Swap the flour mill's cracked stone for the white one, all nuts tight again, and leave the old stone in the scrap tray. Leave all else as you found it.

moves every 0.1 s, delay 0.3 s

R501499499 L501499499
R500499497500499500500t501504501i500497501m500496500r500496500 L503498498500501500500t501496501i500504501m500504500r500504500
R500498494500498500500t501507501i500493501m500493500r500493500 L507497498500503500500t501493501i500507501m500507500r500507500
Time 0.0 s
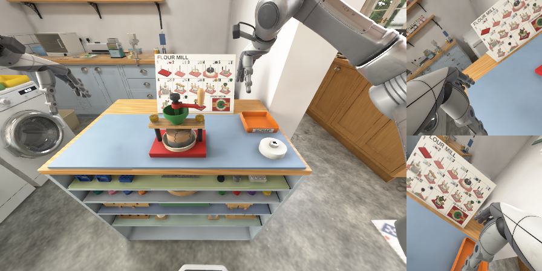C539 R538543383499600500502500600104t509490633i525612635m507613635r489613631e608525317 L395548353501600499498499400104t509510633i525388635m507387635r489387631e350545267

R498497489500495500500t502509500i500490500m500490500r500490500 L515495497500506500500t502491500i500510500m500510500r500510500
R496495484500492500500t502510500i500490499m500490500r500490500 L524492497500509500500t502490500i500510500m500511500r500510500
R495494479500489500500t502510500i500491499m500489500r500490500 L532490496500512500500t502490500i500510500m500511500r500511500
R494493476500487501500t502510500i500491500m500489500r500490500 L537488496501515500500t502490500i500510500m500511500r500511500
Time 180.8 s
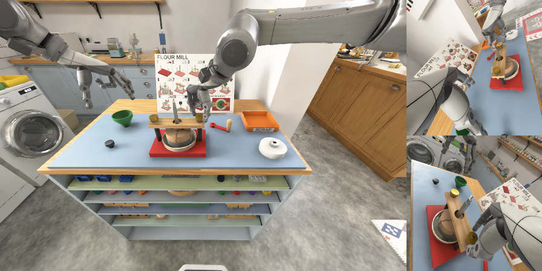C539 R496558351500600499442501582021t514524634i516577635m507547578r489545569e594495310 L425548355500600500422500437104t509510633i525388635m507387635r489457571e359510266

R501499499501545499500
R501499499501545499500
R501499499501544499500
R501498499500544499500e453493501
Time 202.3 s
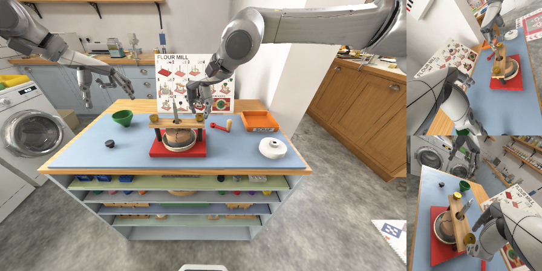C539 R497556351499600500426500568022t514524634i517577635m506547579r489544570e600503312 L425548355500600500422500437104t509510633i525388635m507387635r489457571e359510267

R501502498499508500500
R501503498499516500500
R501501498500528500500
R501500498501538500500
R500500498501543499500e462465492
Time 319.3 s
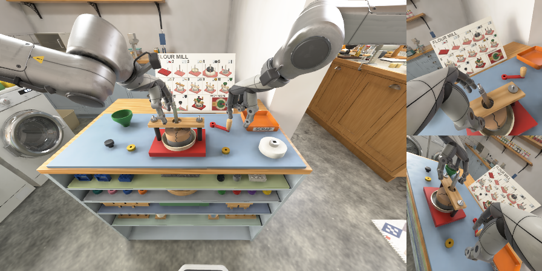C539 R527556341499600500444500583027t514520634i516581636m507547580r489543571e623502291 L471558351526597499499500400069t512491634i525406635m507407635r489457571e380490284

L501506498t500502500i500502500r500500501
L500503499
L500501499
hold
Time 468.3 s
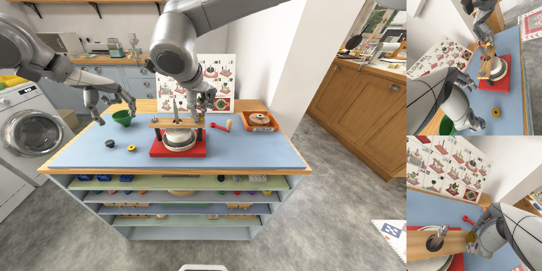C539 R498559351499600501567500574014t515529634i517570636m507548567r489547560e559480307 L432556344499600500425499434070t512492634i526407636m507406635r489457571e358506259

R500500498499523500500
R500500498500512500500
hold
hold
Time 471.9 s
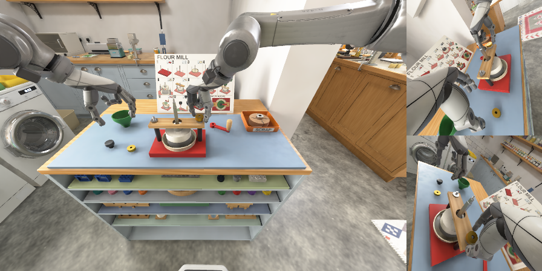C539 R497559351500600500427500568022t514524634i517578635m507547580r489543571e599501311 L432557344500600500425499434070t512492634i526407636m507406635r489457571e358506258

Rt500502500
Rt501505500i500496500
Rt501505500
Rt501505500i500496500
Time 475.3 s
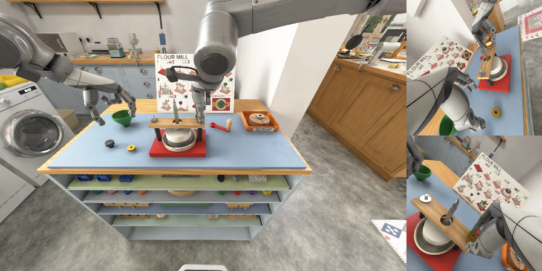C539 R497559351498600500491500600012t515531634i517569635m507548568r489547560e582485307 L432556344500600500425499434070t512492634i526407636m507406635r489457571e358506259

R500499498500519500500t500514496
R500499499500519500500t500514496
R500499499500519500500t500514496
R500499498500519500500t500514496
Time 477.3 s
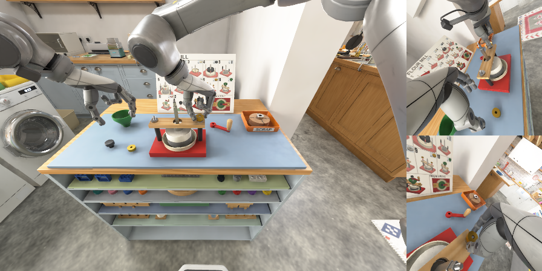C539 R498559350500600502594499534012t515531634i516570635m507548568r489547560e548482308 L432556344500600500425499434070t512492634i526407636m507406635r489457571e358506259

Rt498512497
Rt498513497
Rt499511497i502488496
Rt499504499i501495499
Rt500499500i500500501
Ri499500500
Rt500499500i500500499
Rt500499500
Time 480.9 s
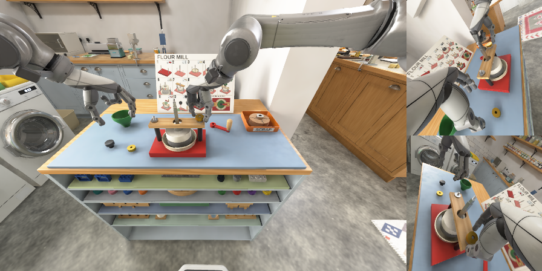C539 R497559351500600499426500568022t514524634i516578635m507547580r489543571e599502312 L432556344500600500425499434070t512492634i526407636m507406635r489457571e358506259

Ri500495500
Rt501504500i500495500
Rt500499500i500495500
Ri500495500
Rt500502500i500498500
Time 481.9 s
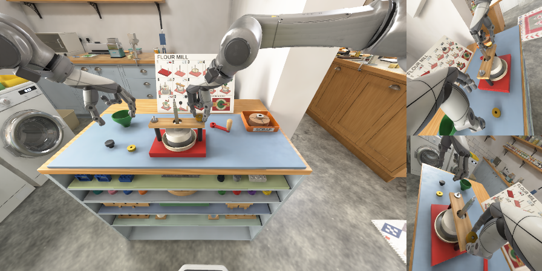C539 R496559351500600499426500568013t515529634i517570635m507547579r489543570e599502312 L432556344500600500425499434070t512492634i526407636m507406635r489457571e358506259

Rt501509498m500500497r500500497
Rt501510498m500500497r500500497
Rt501510498i501490498m500500497r500501497
R501499499500502501500t501511497i501490497m500500497r500501497
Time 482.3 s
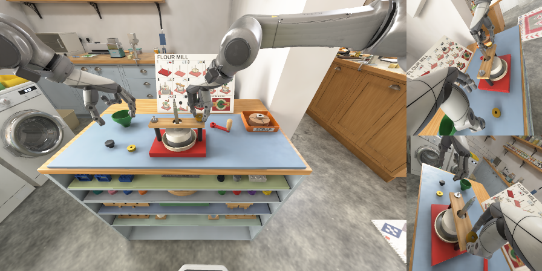C539 R496559351499600499426500568013t515529634i517569635m507547574r489544566e599502312 L432556344500600500425499434070t512492634i526407636m507406635r489457571e358506259

R501499499500505500500t501511497m500500497r500501497e497493498
R501500499501510500500t501511497m500500497r500501498
R501500499501515500500t501511497i502489497m500501498
R501499499500518500500t501512497m500501498r500502499
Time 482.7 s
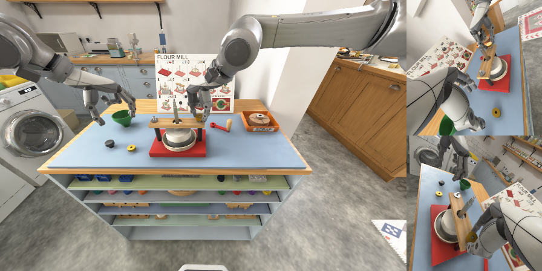C539 R496559351499600499428500570012t515529634i517569635m507547570r489545562e599501311 L432556344500600500425499434070t512492634i526407636m507406635r489457571e358506258

R501499499500519500500t501513497m500501499
R501499499500519500500t501514497i501487496
R501499499500519500500t501515497i501486496
R501499499500519499500t501515497e480483496
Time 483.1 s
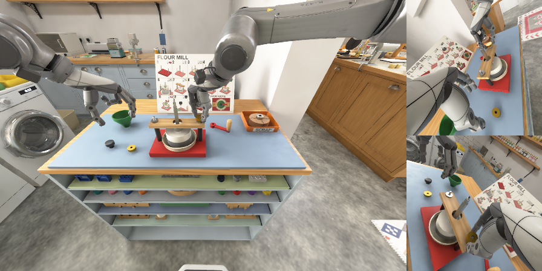C539 R497559351499600499447500585013t515529634i517569635m507548568r489547561e595494309 L432557344500600500425499434070t512492634i526407636m507406635r489457571e358506259

R501499499501518499500t501515496
R501499499501518499500t501515496
R501499499500519500500t501515496
R501499499500519500500t501514496
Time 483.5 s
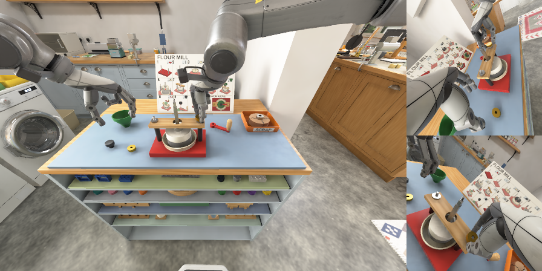C539 R497559351499600500471500596013t515530634i516569635m507548568r489547560e588488307 L432557344500600500425499434070t512492634i526407636m507406635r489457571e358506259

R501500498500518500500t501515496
R501500498501518499500t501515496
R501500499500519499500t500514496
R500500499500519499500t500514496e476493499
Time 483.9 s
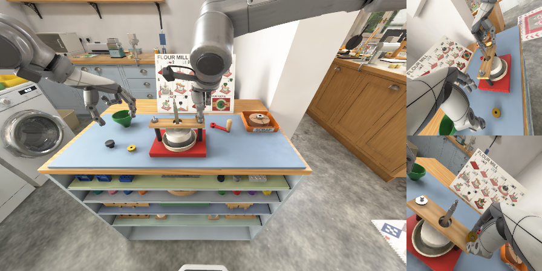C539 R497559351498600500497500600013t515530634i516569635m507548568r489547560e580484307 L432557344500600500425499434070t512492634i526407636m507406635r489457571e358506259

R500500499500519500500t500514496
R501499498500518500500t500515496
R501499498500518500500t500514496
R501499498500519500500t500514496
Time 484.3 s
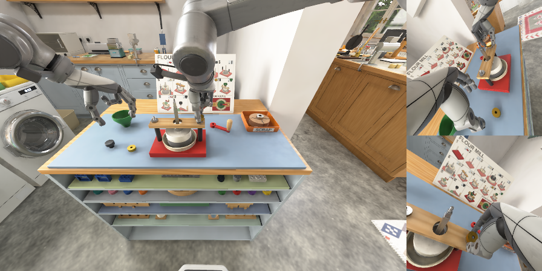C539 R497559351499600500524500597013t515530634i516569635m507548568r489547560e572480306 L432556344500600500425499434070t512492634i526407636m507406635r489457571e358506259

R500499498500519499500t500514496
R500499498500519499500t500514496
R501499498500518500500t500514496
R501499498500519500500t500514497e481500501
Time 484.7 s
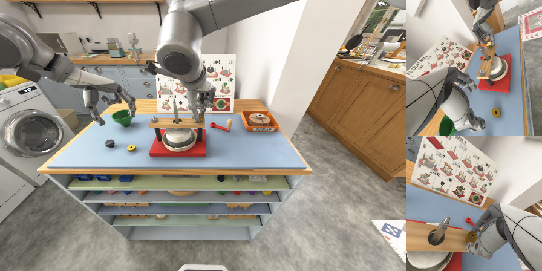C539 R497559351499600501549500587013t515530634i516569635m507548568r489547560e564479306 L432556344500600500425499434070t512492634i526407636m507406635r489457571e358506259

R501499498500519500500t500514497
R500499498500515500500t500515496
R500499498500510500500t500514496
R502499499500497500500t499514496
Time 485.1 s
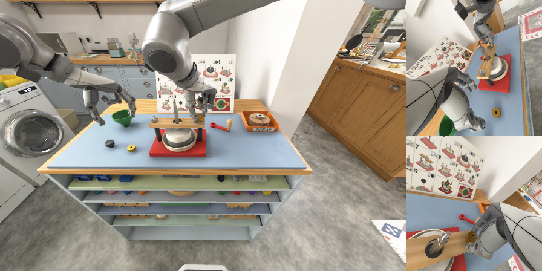C539 R498559351500600501570500571013t515530634i516570636m507548568r489547560e557479306 L432556344499600500425499434070t512492634i526407636m507406635r489457571e358506259

Rt500514496
Rt500514496
Rt500515496
Rt499515496
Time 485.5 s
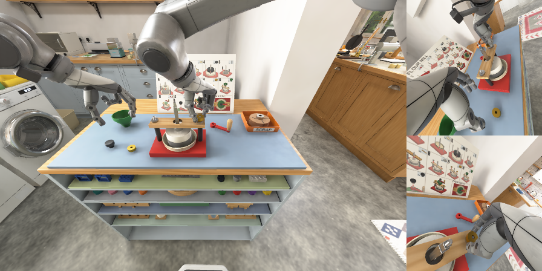C539 R498559351500600501571499570013t515530634i516569636m507548568r489547560e557479306 L432556344500600500425499434070t512492634i526407636m507406635r489457571e358506259

R501499498500501500500t499515496
Rt499515496
R501499498500503500500t499515496
R501499498500505500500t499515496
R501499499500506500500t499515496
R501499499500506500500t499515496
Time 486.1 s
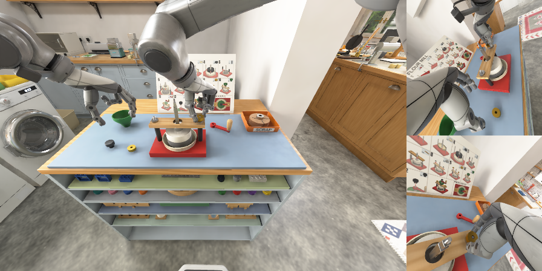C539 R498559351500600501572499570013t515530634i516569636m507548568r489547560e556480306 L432556344500600500425499434070t512492634i526407636m507406635r489457571e358506259

R501499498500498500500t499515496
Rt499515496
Rt499515496
Rt499515496
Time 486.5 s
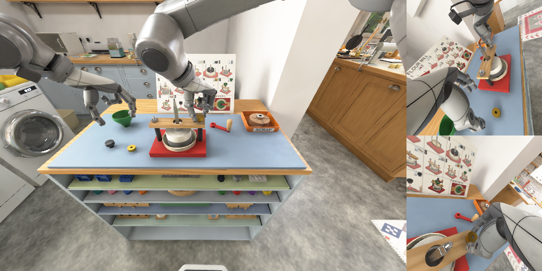C539 R498559351500600501576499564013t515530634i517569636m507548568r489547560e555480306 L432556344500600500425499434070t512492634i526407636m507406635r489457571e358506259

Rt499515496
Rt499507498i501493498
Rt500499500i500499500
Ri500501500
hold
Rt500499500i500501500
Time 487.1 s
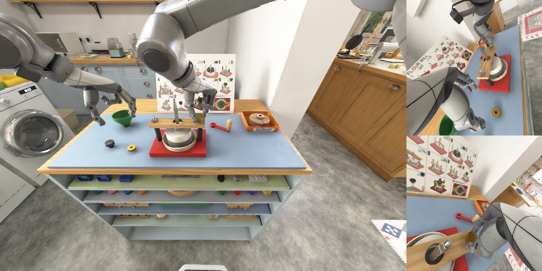C539 R498559351500600501574499568013t515529634i517570636m507548568r489547560e556480306 L432556344500600500425499434070t512492634i526407636m507406635r489457571e358506259

hold
Rt499495500i500504500m500500501
Rt499493500i500509499m500499506r500498505
Rt499493500i500510499m500498508r500497507
Ri500506500m500498508r500497507
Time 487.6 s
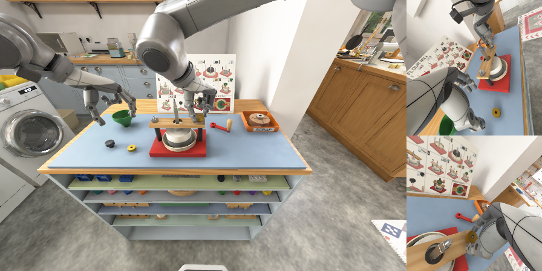C539 R498559351500600501574499567017t515528634i517573636m507548568r489547560e555480306 L432556344500600500425499434070t512492634i526407636m507406635r489457571e358506259

Ri500501500m499500506r500499506
Rm499501504
hold
Rr500500501
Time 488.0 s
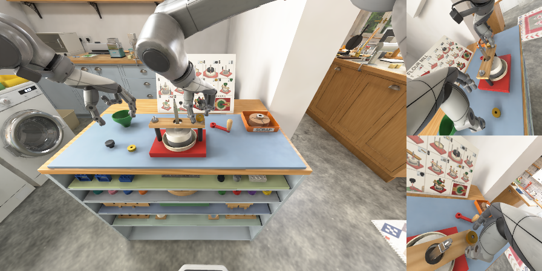C539 R498559351500600501574499567028t514520634i516582635m507546577r489543568e555480307 L432556344500600500425499434070t512492634i526407636m507406635r489457571e358506259

Rm500500501
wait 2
Li500499500m500501500
Lt499504501i497494501m499513498
Lt498510500i494487500m499536480
Lt498515500i493485499m499542460
Lt498513499i494488498m501530455
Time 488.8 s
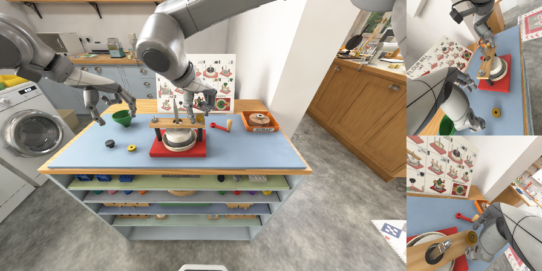C539 R498559351500600501574499567028t514520634i517581635m506547580r489544571e555480306 L432556344500600500425499434070t512493634i526406636m507407635r489457571e358506259

Li498494499m501511471
Li498499499m501503488
Lm500501494
Lm500500495
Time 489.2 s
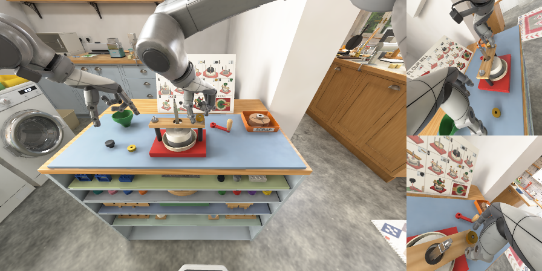C539 R498559351500600501574499567028t514520634i517581635m506547580r489544571e555480306 L432556344500600500425499434073t509509633i518388635m506452591r489457571e358506259

Lt500497500i499506501
R501495499 L501500499t501493501i500510502
R501490499 L501501499t502491500i500512501
R502480499501499501500 L501504498500499500500t502490500i500511500
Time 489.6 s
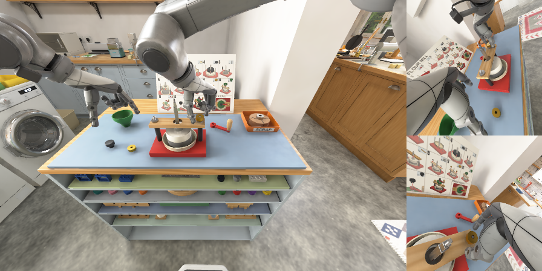C539 R498559351500600501574499567028t514520634i517581635m506547580r489544571e555480306 L432556344500600500425499434073t509510633i517389634m507453581r489457571e358506259

R504473498501498501500 L501506498t502490500i500510500
R511476497502494502500 L501509498500498500500t502490500i500510500
R517485496503489504500 L501511498t502490500i500510500
R522492496503486506500 L502511498500498500500t502489500i500505500
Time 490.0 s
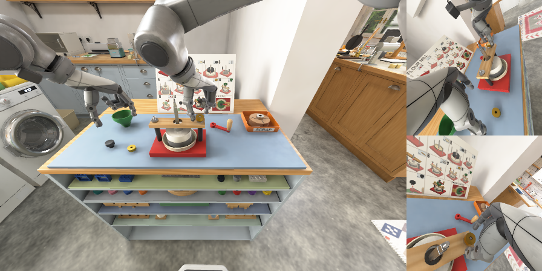C539 R498553351499600502573499568028t514520634i517581635m506547580r489544571e558477304 L432558344500600499426499433054t511498634i516404635m507453580r489457571e358507259

R523493497503486506500 L503510498t502491500i500504500
R522495497504486506500e542500489 L502511498500498500500t501497500i500504500
R522496496504486506500 L501511498500498500500t500499500
R521497495504487506500 L500510498501498500500t500499501
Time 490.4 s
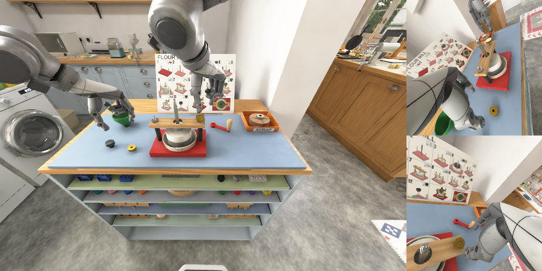C539 R504548350493600505562501579028t514520634i517581635m506547580r489544571e574476300 L432562343500600499427499431036t513485634i516414636m507453580r489457571e358508259

R521498496503488507500 L501511498501498500500t500498500
R520500496503488509500 L501512499500498500500t500497500i500505500
R520502496503489511500 L501511499500498500500t500500499i500501500
R520503496502489511500 L501511499500498501500t500499500i500499500
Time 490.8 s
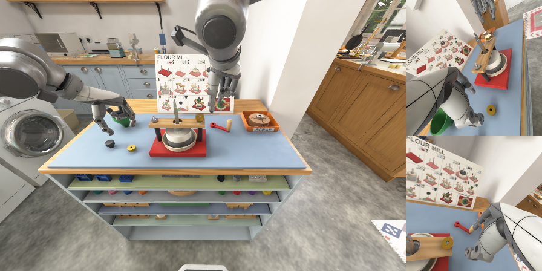C539 R512546349483598508545500589028t514520634i517581635m506547580r489544571e592478295 L432567343500600500429500430031t513482634i516417636m507453580r489457571e357509259

R518502496502489511500 L502511498500498501500t500500501
R518502497502489511500 L502511499500498500500t500500501
R519503497503489511500 L501512499500498500500
R519504497502489511500 L501512498501498500500
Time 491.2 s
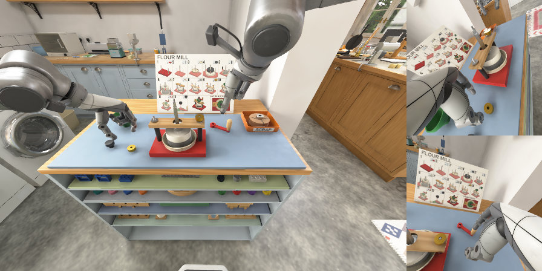C539 R519547348468594508530502595028t514520634i517581635m506547580r489544571e610486290 L432572343499600499431499427029t513481634i517418636m507453580r489457571e356510260

R519504497502490511500 L502511498501498500500
R517503497502491511500 L501510499500498500500
R515503498502491510500 L501508499
R510502498501493507500 L500506498500499500500
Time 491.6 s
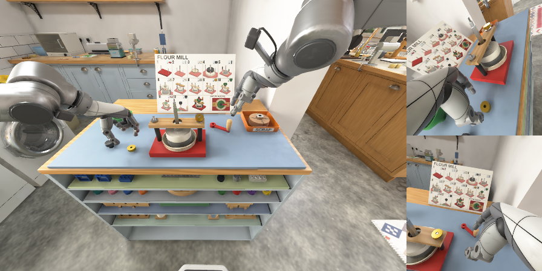C539 R526549347453588505514502599028t514520634i517581635m506547580r489544571e626497283 L433578343499600500433499426030t513481635i516417636m507453580r489457571e356512260

R506500499501496504500 L500504498
R502499499 L499501499
hold
R500500499500500501500
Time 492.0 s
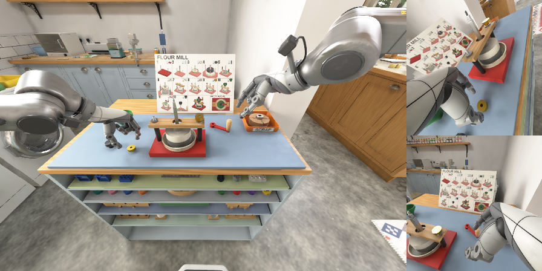C539 R530550346443582501503501600028t514520634i517581635m506547580r489544571e634504277 L433581343499600499435499424030t513481635i516417636m507453580r489457571e355512261

hold
hold
hold
hold
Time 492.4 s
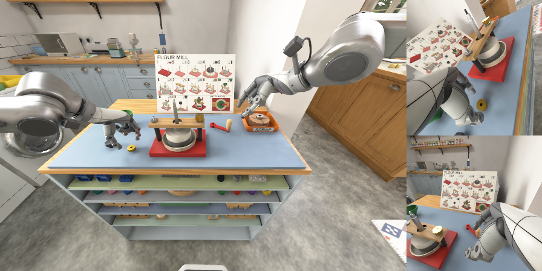C539 R531550347442581501502500600028t514520634i517581635m506547580r489544571e635505277 L433581343500600499435499424030t513481635i516417636m507453580r489457571e356512261

hold
R499499498
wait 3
L501500499
L501502499
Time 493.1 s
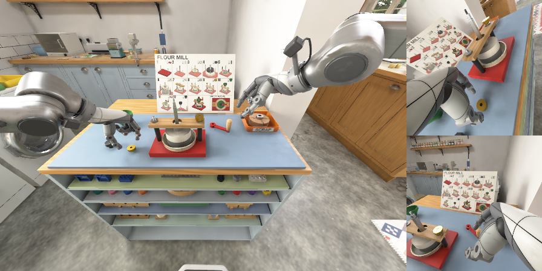C539 R530549346442581501502500600028t514520634i517581635m506547580r489544571e634505277 L433581343499600499435499424030t513481635i516417636m507453580r489457571e356512261

L501503499
L500504499
L501505499
L501505499e502497504
L501505499
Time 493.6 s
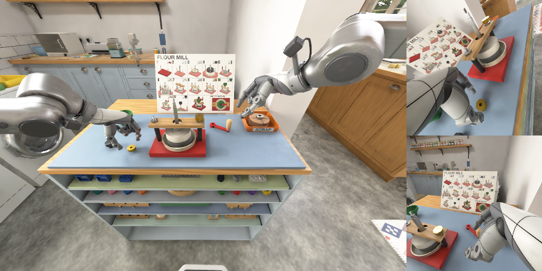C539 R530549346442581501502500600028t514520634i517581635m506547580r489544571e634505277 L433582343499600499435499424030t513481635i516417636m507453580r489457571e356513262

L501504499
L501505499
L501505499
L501506499
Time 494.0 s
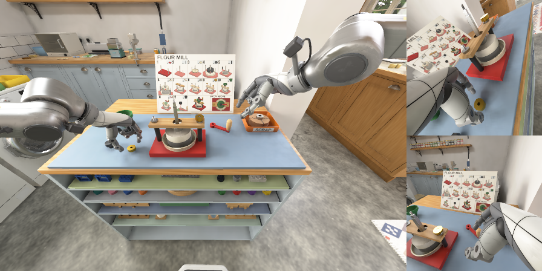C539 R530550346442581501502500600028t514520634i517581635m506547580r489544571e634505277 L433585343499600499435499424030t513481635i516417636m507453580r489457571e356512262

L501505499
L500504499
L500503499
hold
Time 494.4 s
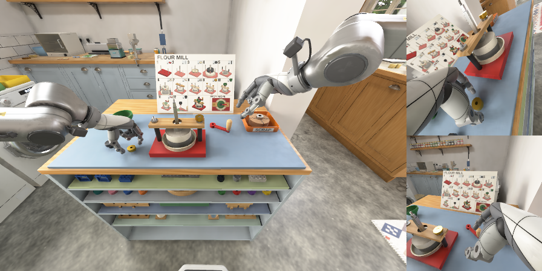C539 R530550346442581501502500600028t514520634i517581635m506547580r489544571e634505277 L433588343499600499435499424030t513481635i516417636m507453580r489457571e356513264

hold
Lt500498500
Lt501495500i500504500
Lt501494500i500505500
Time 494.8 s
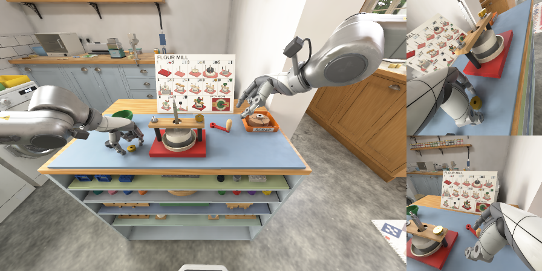C539 R530550346442581501502500600028t514520634i517581635m506547580r489544571e634505277 L433589343499600499435499424030t513481635i516418636m507453580r489457571e356513264

Lt501494500i500505500
Lt501494500i500505500
Lt501495500i500505500
Lt501495500i500506500
Lt501494500i500506500
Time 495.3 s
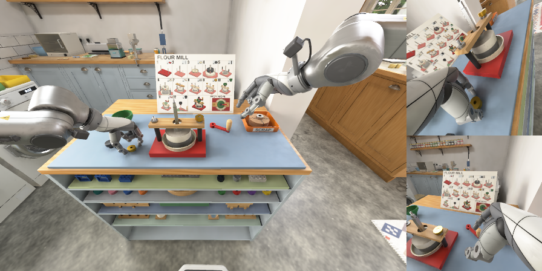C539 R530550346442581501502500600028t514520634i517581635m506547580r489544571e634505277 L433589343500600499435499424020t515474635i517422636m507453580r489457571e356513264

Lt501494500i500506500
Lt500499500i499504500
Lt500495498i500506498
L499499500t501491497i501510497m500500497r500499497
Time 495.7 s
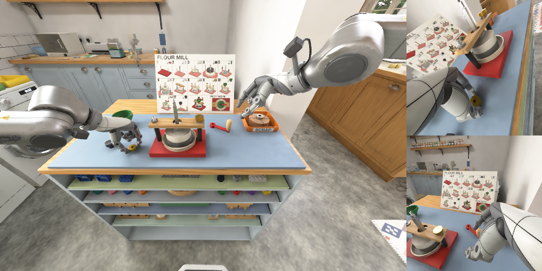C539 R530550346442581501502500600028t514520634i517581635m506547580r489544571e634505277 L433589343500600499435499424013t515469635i517427636m507453580r489457571e356513264

Lt501488497i502511497r500500497
Lt501488497m500500496r500500497
Lt501489497m500500497r500500497
Lt501489497m500500497r500500497
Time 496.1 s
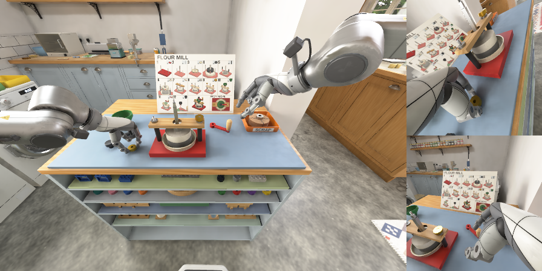C539 R530550346442581501502500600028t514520634i517581635m506547580r489544571e634505277 L433589343500600499435499424012t515469634i516429635m507453578r489456569e356513264

Lt500489497m500500497r500500497
Lt500490497m500500497r500499497
Lt500490497m500500497r500499497
Lt500490497m500500497r500499497
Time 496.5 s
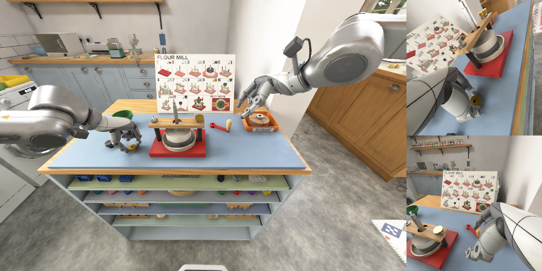C539 R530550346442581501502500600028t514520634i517581635m506547580r489544571e634505277 L433589343500600499435499424011t516468634i517429636m507453574r489456565e356513264

Lt500490497m500500497r500499498
Lt500490498m500500497
Lt500490498m500499498r500498499
L500496498t500490498
